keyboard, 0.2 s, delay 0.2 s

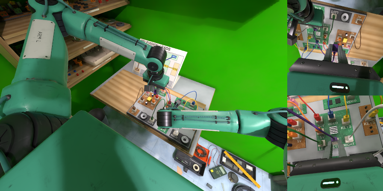R 162 616 350, 33 80 50, 84 -1 -54, 17. L 62 440 401, 9 99 14, -84 0 55, 17. Base. Head 32 50. Camera 704, 0 77 64, 100 0 0

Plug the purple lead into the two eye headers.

R> f5 x17 L> x17
